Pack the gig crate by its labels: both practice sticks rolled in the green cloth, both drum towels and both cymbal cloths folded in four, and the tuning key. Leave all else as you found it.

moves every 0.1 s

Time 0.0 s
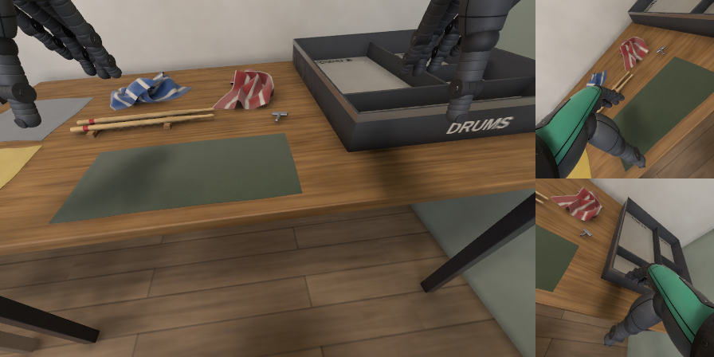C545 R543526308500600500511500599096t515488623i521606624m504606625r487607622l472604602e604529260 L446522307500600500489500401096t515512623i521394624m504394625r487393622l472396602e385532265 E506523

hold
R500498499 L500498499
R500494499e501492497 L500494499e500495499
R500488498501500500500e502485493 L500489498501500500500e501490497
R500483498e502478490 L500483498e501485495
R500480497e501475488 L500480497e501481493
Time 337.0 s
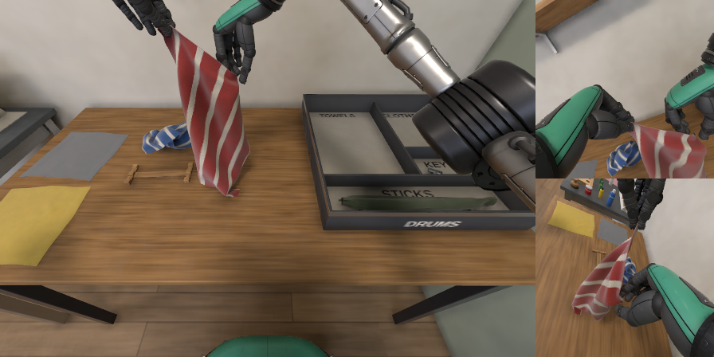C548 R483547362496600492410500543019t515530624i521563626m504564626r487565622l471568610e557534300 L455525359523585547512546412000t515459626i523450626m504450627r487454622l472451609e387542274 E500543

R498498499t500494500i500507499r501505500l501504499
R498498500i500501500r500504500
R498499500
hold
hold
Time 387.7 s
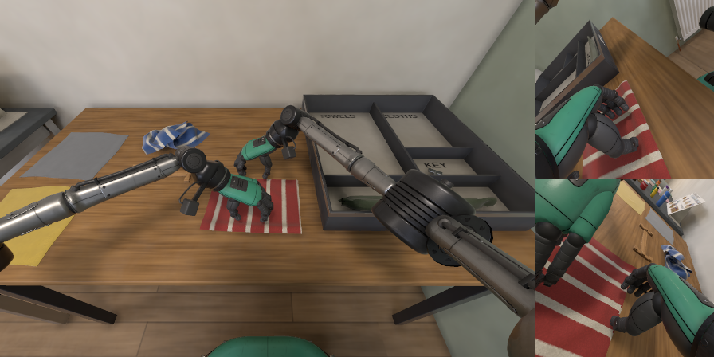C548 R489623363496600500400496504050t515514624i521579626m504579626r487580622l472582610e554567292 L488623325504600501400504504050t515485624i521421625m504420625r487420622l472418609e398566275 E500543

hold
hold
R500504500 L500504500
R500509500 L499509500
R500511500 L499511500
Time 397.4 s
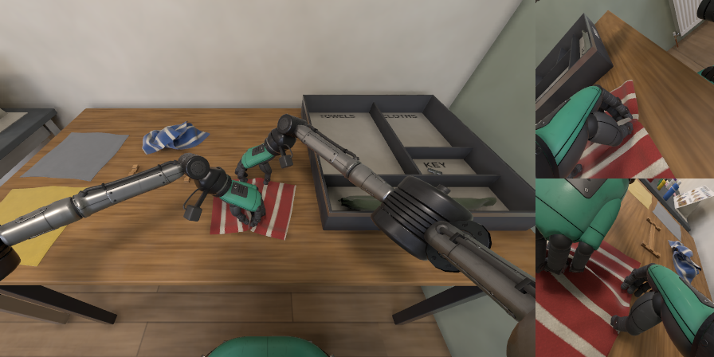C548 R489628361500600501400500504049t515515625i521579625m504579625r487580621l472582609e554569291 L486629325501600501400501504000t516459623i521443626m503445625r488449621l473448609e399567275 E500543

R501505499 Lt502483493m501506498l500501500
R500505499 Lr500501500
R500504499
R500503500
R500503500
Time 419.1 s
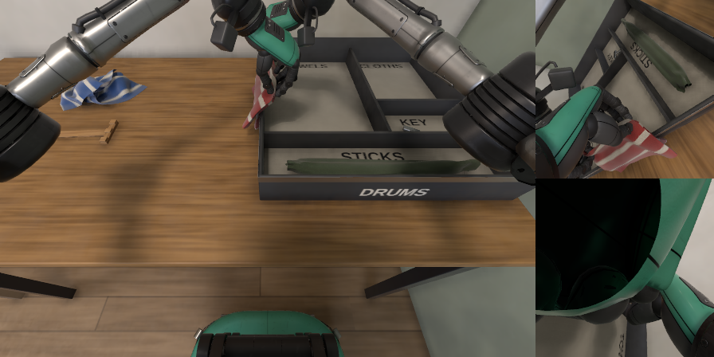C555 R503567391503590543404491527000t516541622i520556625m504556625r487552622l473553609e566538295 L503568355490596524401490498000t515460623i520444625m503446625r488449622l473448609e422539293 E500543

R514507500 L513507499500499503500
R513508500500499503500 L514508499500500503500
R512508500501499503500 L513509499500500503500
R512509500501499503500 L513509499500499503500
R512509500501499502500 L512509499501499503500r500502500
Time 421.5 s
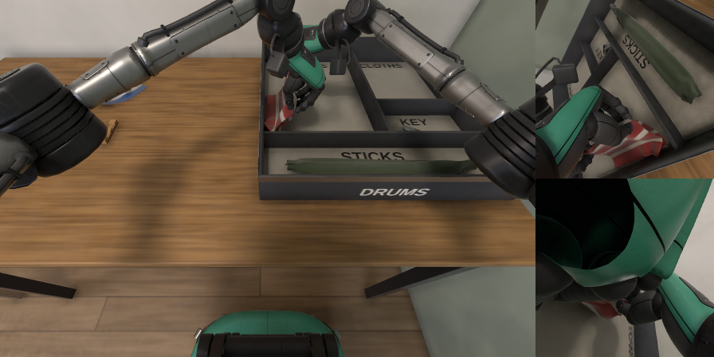C555 R515578391492589545404481522000t517541622i521556625m504556625r487551622l473553609e577546291 L515578355479595524402480496000t515460623i520444625m503446625r487450622l473449609e436540296 E500543

R512511501501498503500 L511509499500499502500
R512509500501498503500 L512509499
R511509499501498503500 L511509499501500502500
R510509500501498503500 L510509498501500502500
R510510500501498503500 L509508499500499503500
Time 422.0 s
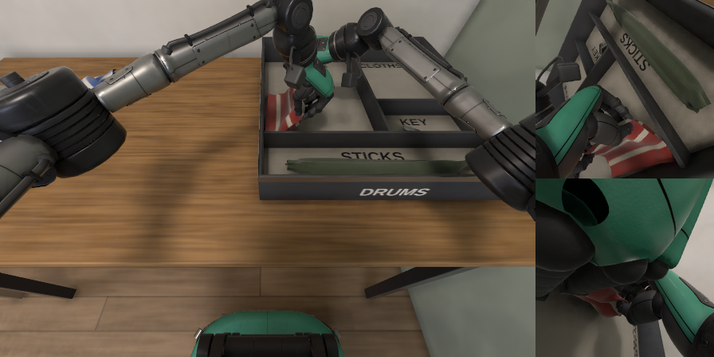C555 R520583391486588546405476518000t517541622i521556625m504556625r487551622l473553609e579551289 L520582355476594524403476495000t515460623i520444625m503446625r487450622l473449609e441541296 E500543

R509509500 L509508499e511497500
R508508500501499502500 L509507500500500502500
R507508500501499502500 L508507500501500502500
R508509500501499502500 L507507500
R507508501501499502500 L507508499500499502500
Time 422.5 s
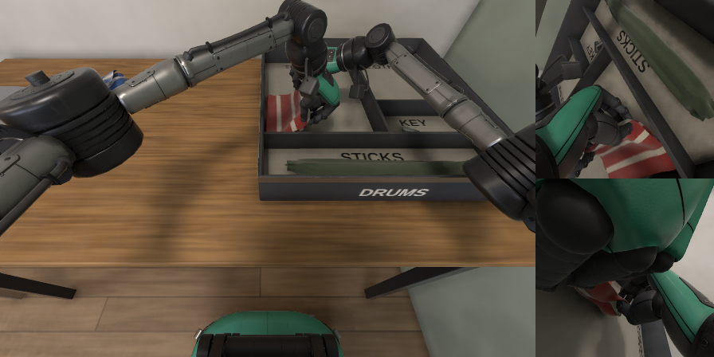C554 R524588391482587547405472516000t517541622i521556625m504556625r487551622l473553609e580554288 L524587355472593524404473494000t515460623i520444625m503446625r487449622l473449609e447541296 E500543

R507507501501499502500 L506508499500499502500
R506507500500499502500 L506508499500499502500
R506508500500499502500 L506508499500500502500
R504508500501499502500 L506508499500500502500
R504508500501499502500 L506507499500500502500
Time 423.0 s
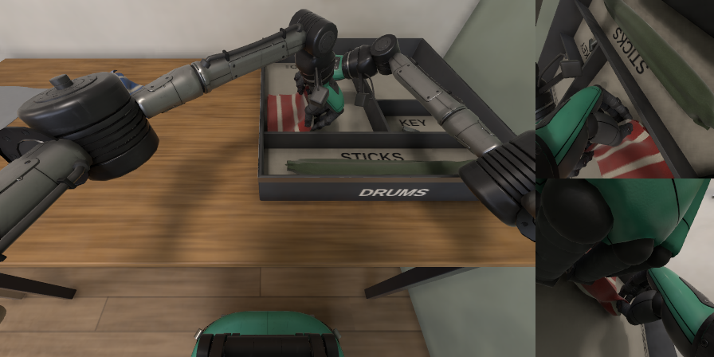C554 R527591391478586547406468514000t517541622i521556625m504556625r487551622l473553609e579556287 L527591355469592523405470493000t515460623i520444625m503446625r487449622l473449609e452542296 E500543

R504507500 L506507499500499502500e507497500
R504507500500499501500 L505507499e507495500
R504506500500499501500 L504506499501500502500e506495500
R503502500 L502502500e504496499
R501502499 L501502499500500501500e502499500
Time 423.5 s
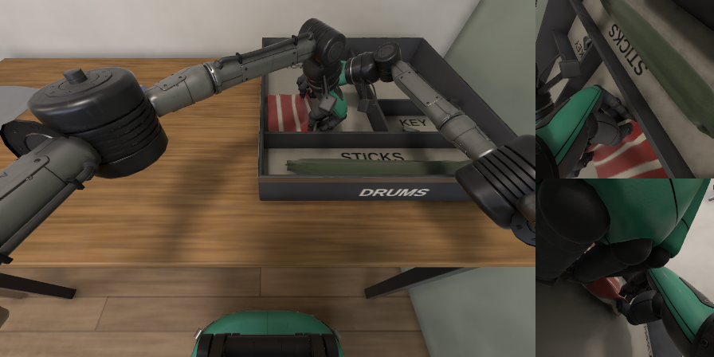C554 R529594391476585547407466512000t517541622i521556625m504556625r487551622l473553609e579558287 L529594355466591523406467492000t515460623i520444625m503446625r487449622l473449609e455540295 E500543

hold
hold
hold
Rt501513495i499491497m500496498r500501500l499501500 Lt502484494i500512496m501505498r500500499l499499500
Rt500504498i500498498m500501499r500506500l499506500 Lt501493497i500504498m501499499r500495500l499494500
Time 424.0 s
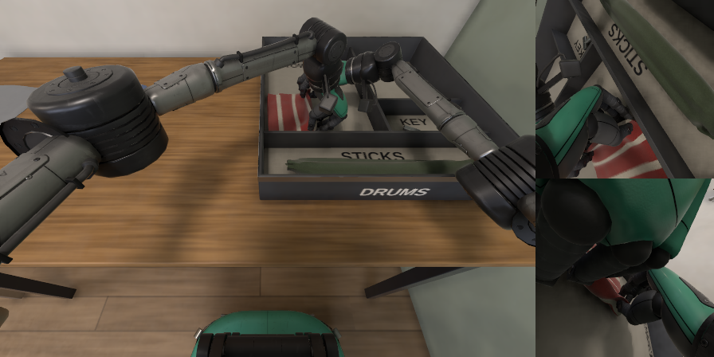C555 R529594391476585547407466513000t517541622i521556625m504556625r487551622l473554609e579558287 L529594355466591523406467492000t515460623i521444626m504446625r487449622l473449609e456540295 E500543

R501500500t499492501i500506500m500507500r500508499l500507500 L501500499t500505500i500495499m500493499r501492500l498489501
R502501500t499487502i500509501m500508501r500512500l500511500 L501501500t500510501i500492500m500491500r501488500l500488500
Rt499486502i500509501m500507501r500510500l500509500 L501501500t500512501i500492500m500492500l500493500
Rt499493501i500505500 Lt500507501l501494499
R501500500i500501500m500501500r500502500l500503500 L501500500i500499500m500499500
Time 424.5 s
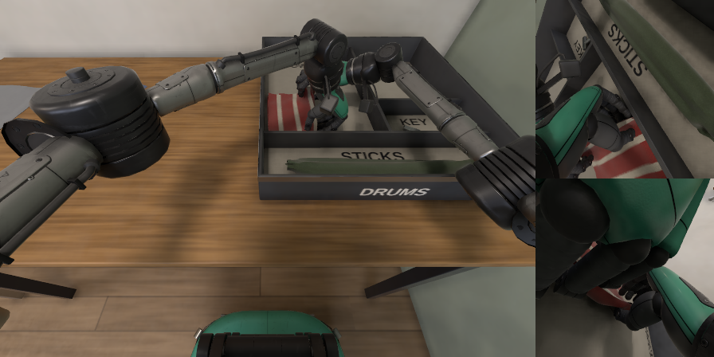C555 R530594391476585547407466512023t515528624i521565625m504565625r487566621l472567609e579558287 L529595354466591523406466492021t515471624i521435625m504435625r488436622l472436609e456540295 E500543

hold
R501500500t500501500 L501500499t500499500
R501500500
L500500500
hold
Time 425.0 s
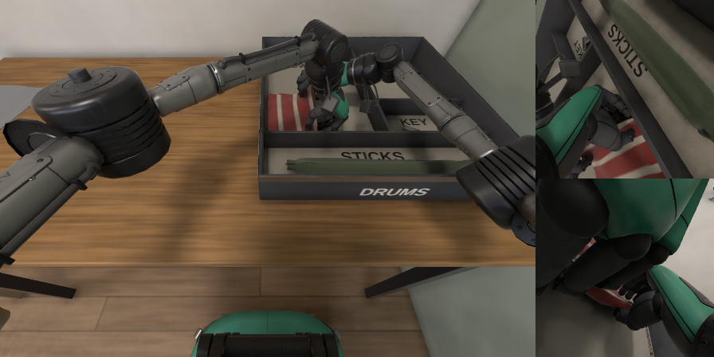C555 R530595391476585547407466513022t515528624i521565625m504566625r487566621l472568609e579558287 L530595354466591523406466492020t515471624i521436625m504436625r488436622l472433609e457540295 E500543

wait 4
R501499499 L501499499
hold
hold
hold
R503501500 L502501500500500499500
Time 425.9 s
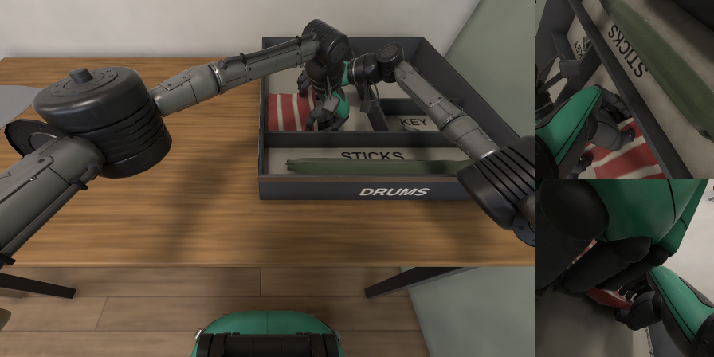C555 R530595391476585547407466513022t515528624i521565625m504566625r487566621l472568609e579558286 L530595354466591523406466492020t515471624i521436625m504436625r488436622l472433609e457540295 E500543

R506501500 L505501500
R509501500 L507501500500500499500
R509501500 L507500500500500498500
R509501500 L506500500
R508500500 L505500501500501498500
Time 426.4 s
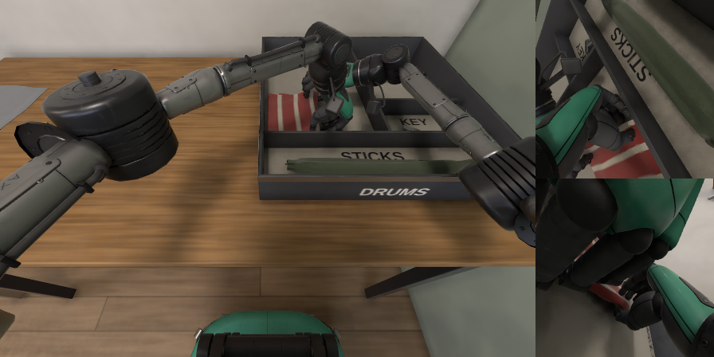C555 R534596391476585547407466513022t515528624i521565625m504566625r487566621l472568609e580558286 L533595355468592523405469492020t515471624i521436625m504436625r488436622l472433609e459540295 E500543

R508499500 L506499501500501498500
R508498499 L507499500500501497500
R508497499 L508498500499501497500
R507497499 L508497501498501497500e506496499
R507497499e505497499 L506496501498501496500e505494499
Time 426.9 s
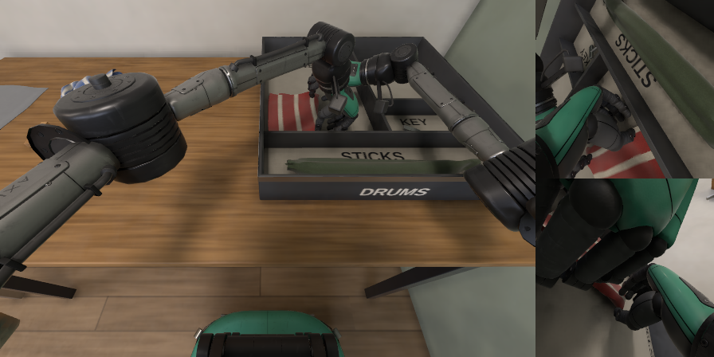C555 R538595391476585547407466512022t515528624i521565625m504566625r487566621l472568609e582557286 L537595355472594522404473494020t515471624i521436625m504436625r488436622l472433609e462540294 E500543

R507496499 L503495502499500496500e500495500
R507492499500501500500 L501492501499500496500e496496500
R506490498499502499500 L498490499499500496500
R507485498498503498500 L497485498498499496500
R507479499498504497500 L495481498499498496500
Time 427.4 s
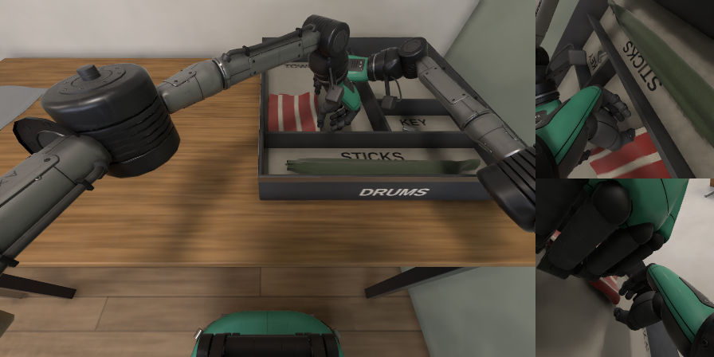C555 R541592390477585547407467514022t515528624i521565625m504566625r487566621l472568609e585555285 L537592355478596520402479495020t515471624i521436625m504436625r488436622l472433609e459538295 E500543

R506476498498505497500 L495477497499498497500
R506474497497505496500 L493476498499497497500
R507475497497506497500 L493476498499496496500
R508479497497506497500 L491478498499496496500
R508482497497506498500 L489480498498496496500
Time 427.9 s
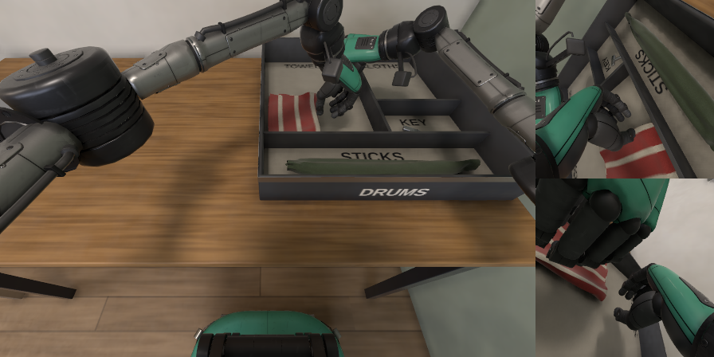C555 R546580389487589544407474526022t515528624i521565625m504566625r487566621l472568609e591550283 L534580354484597517402486490020t515471624i521436625m504436625r488436622l472433609e451535296 E500543

R507484496497506498500 L487481498498495497500
R507485495496507498500 L484481497498493497500
R507485493496508499500 L480480497499491496500
R508485492496509499500 L475482497499490496500
R507486492496510500500 L472483496499489496500
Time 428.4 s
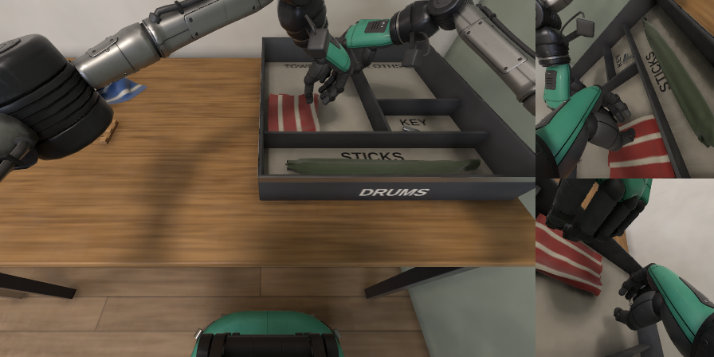C555 R550572386495592540411478539022t515528624i521565625m504566625r487566621l472568609e596546281 L526570353489598513403492477020t515471624i521436625m504436625r488436622l472433609e439534297 E500543

R507486492495511500500e512488494 L469483497498488497500
R507487491495511500500 L467483498498487497500
R507487489495511501500 L465483498499486496500
R507489488494512502500 L464482496499485496500
R509488488494513502500 L461482496499484496500
